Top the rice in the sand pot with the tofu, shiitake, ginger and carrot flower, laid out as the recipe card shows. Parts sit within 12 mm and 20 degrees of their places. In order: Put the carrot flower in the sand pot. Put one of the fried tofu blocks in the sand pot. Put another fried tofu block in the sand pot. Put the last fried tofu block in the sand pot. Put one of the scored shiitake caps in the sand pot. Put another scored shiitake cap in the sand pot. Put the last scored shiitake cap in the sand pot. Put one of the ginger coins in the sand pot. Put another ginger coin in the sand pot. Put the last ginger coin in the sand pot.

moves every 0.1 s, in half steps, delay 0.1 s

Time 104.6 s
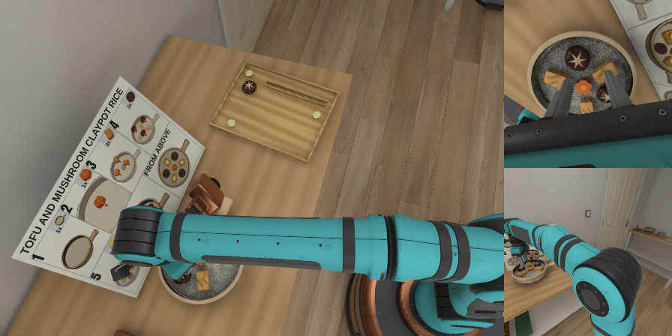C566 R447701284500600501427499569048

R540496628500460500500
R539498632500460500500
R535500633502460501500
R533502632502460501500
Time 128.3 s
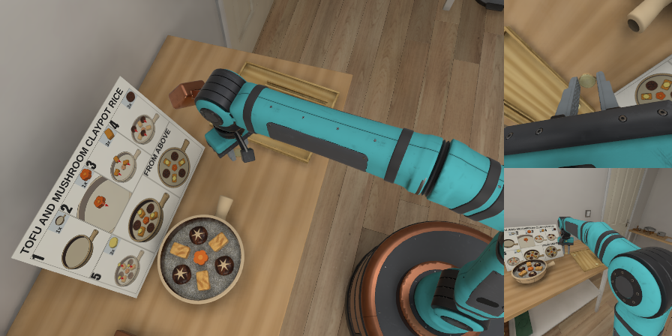C566 R476698340500600500422500437026

R472486361498508501500
R475488364498508501500
R476488370500508500500
R477490380500508500500
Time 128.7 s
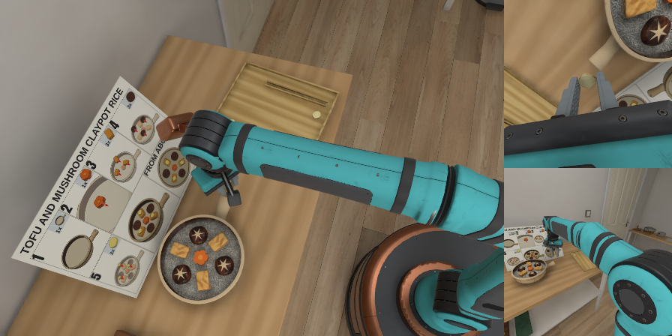C566 R471697321500600500420500441026

R478494390498508501500
R480504404498508501500
R481514418
R488528441
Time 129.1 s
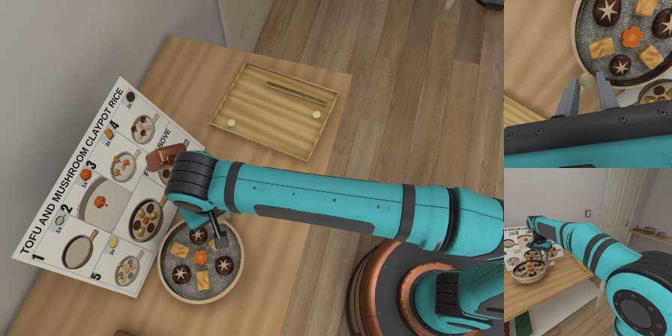C566 R467696301500600500417500445026

R494534462
R499536482
R502532493
R502526499
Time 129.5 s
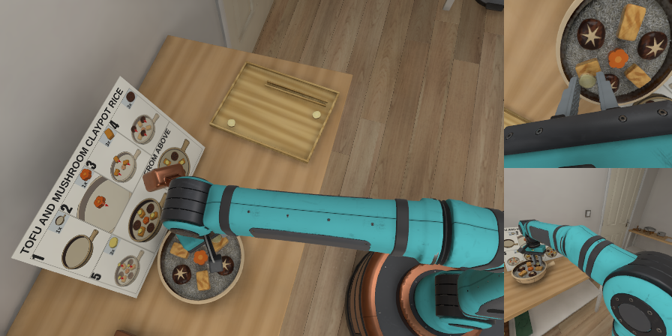C566 R465701294500600500416500445026

R502520499
R502514501
R502510501
hold
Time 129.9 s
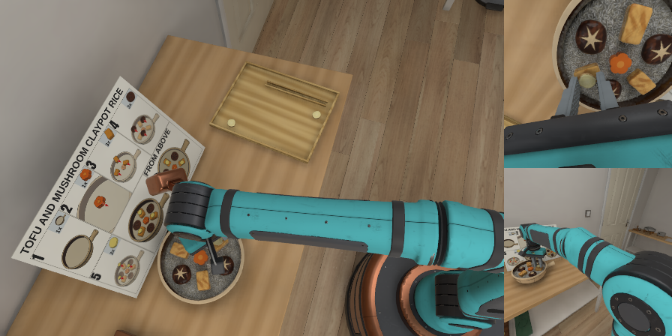C566 R465705294500600500416500445026

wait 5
R502498501
hold
hold
hold
R500500500
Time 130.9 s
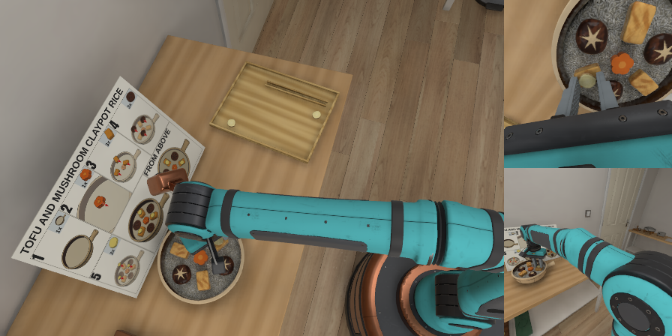C566 R465706295500600500416500445026

hold
R502502499
R504502499
R504502499
hold
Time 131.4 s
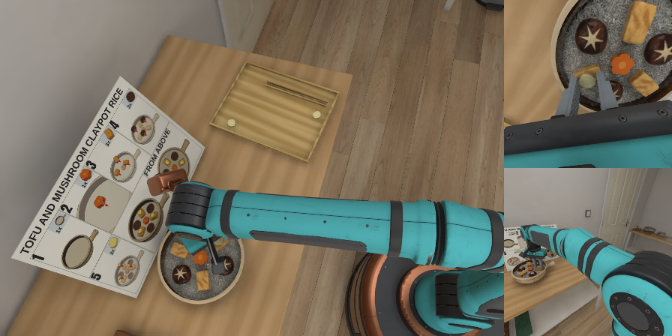C566 R465707295500600500416500445026

R502500499
R501500498
R501502498
R502498499
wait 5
R502498499500500500507
hold
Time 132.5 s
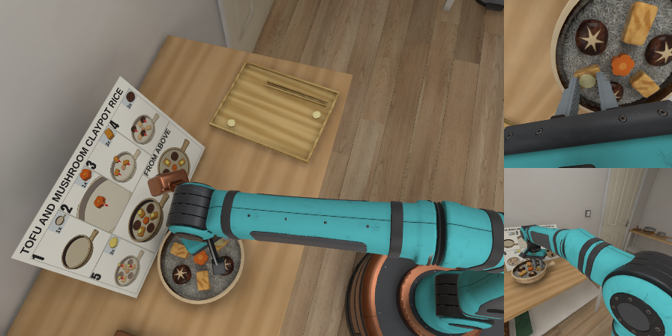C566 R465707294500600500416500445026

hold
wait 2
R502492499
R502484499
R502472499
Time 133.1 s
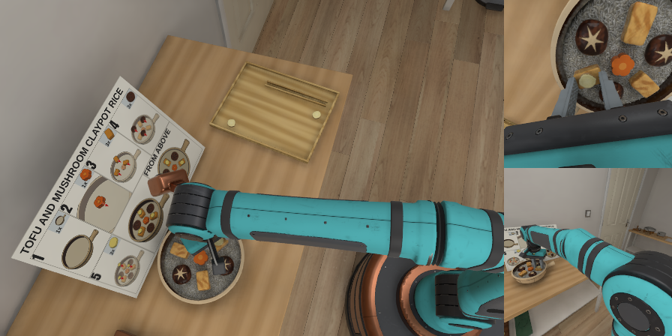C566 R465707294500600500416500445033

R502460501
R502456501
R502456501
R502468499
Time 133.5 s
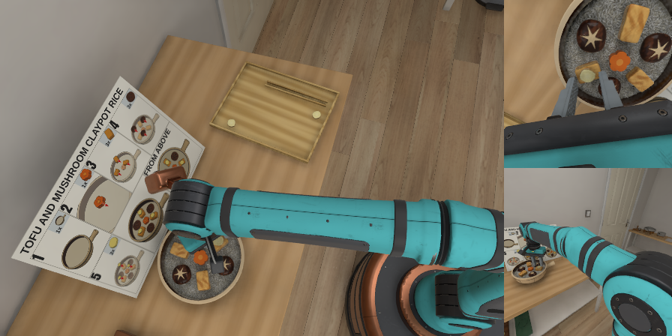C566 R465702294500600500416500445033

hold
R502492499
hold
hold
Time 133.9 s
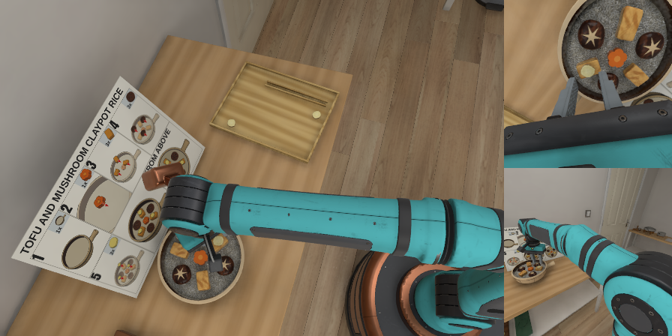C566 R465698294500600500416500445033

hold
R513500517501506502500
R526500534501512502500
R545500558501520502500
R558500573500524500503
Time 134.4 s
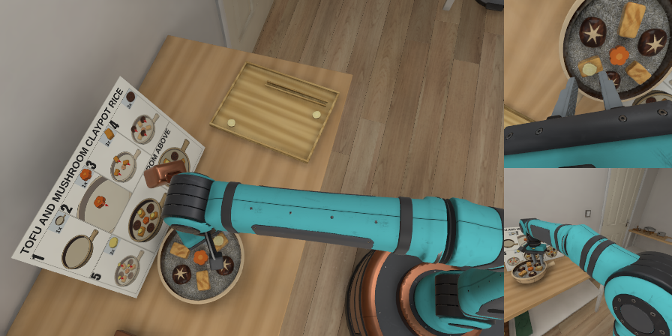C566 R466699296499600500415499447033

R568504589500530500500
R575506599500532500497
R582506608500536500500
R581504612502536499500
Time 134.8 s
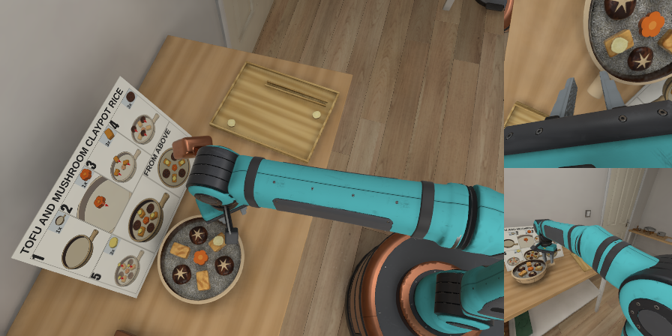C566 R476699309499600499408499461036

R580504615502536499500
R576504618502536499500
R576504618502536499500
R574502618502536499500
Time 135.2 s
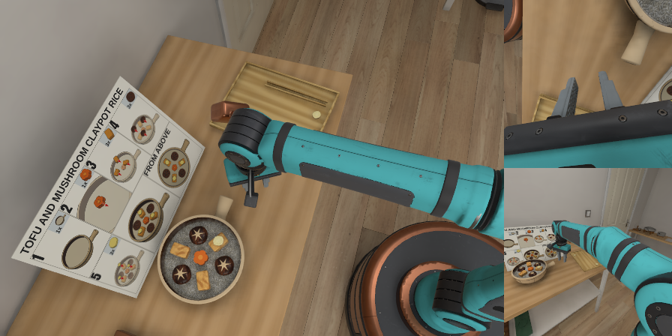C566 R489700328499600500402499480033

R574504616502536499503
R575506614502536499500
R577508613501536498497
R582508614501536498500
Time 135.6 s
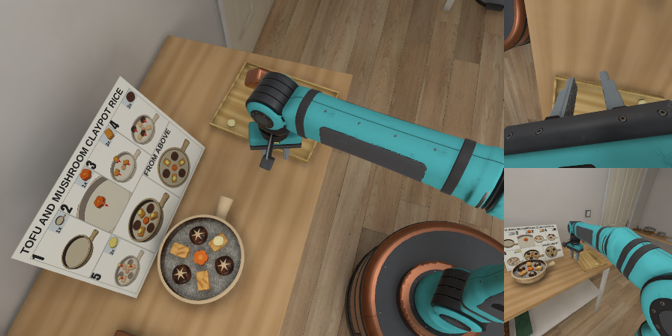C566 R501701346498600500400498501036

R582506616502536499500
R585506618502536499500
R583506618502538499500
R580508615502538499500
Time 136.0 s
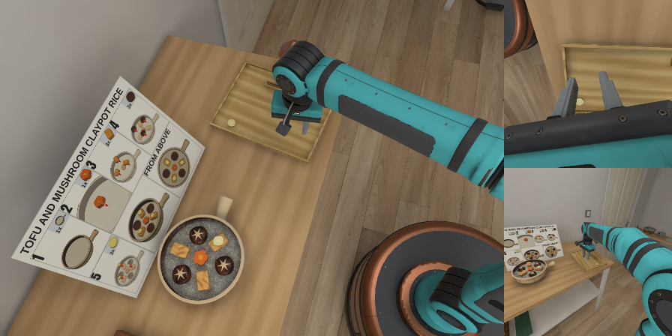C566 R514703365499600500402499521033

R570522601502534499500
R558540583502526499503
R538558554501516498500
R521568530501508498497
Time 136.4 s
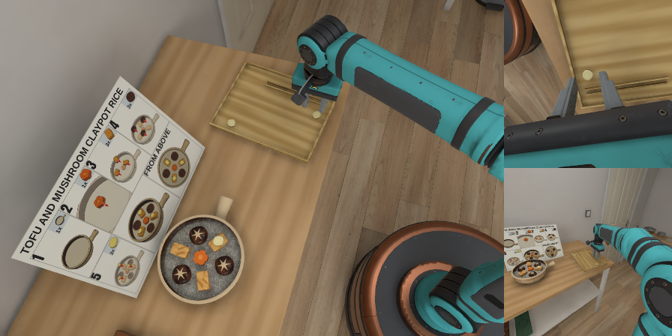C566 R526706382498600500408498539036

R507564510
R502556501
R499544498
R501532496
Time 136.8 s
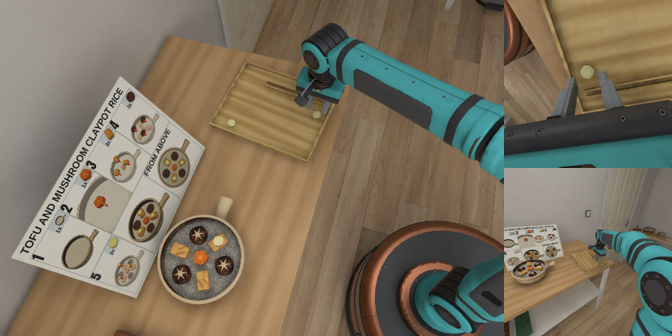C566 R529717386499600500410499543033

R501522496
R503514497500500500503
hold
R501504498500500500497
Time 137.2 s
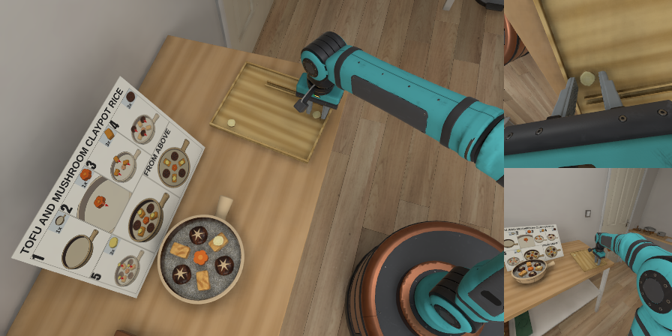C566 R529722386500600501410499543036

R501500498
hold
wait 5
R501496496
hold
